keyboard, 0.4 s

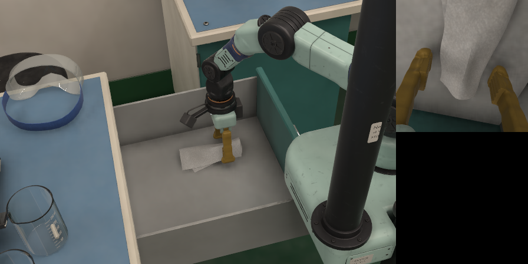R -3 862 813, 1 100 -5, -20 5 98, 70. Camera 889, -5 71 70, 100 7 0

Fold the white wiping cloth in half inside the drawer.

> f6
